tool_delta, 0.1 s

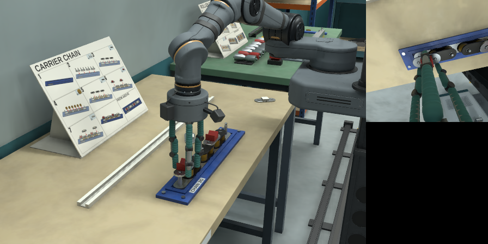R 11 560 1050, 0 100 0, -10 0 99, 48. Base. Camera 1471, 0 39 92, 100 0 0

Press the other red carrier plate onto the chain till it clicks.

R500500508500500500491 B500500500
